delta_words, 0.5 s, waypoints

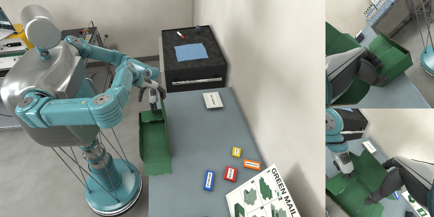R -124 701 788, -7 100 -1, 97 7 24, 96, tips 15 -12 123, 21 106 124, 4 106 125. L -137 897 905, 0 100 -1, -8 1 100, 32, tips 15 -24 124, 21 -71 126, 4 -70 125. Base. Camera 988, -7 70 71, 100 9 0

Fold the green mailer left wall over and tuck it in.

R right 0t500500500i500500500m500500500 L down 57 away 1 tipaway 1 open 1t500500500i500501499m501499500 B500500500
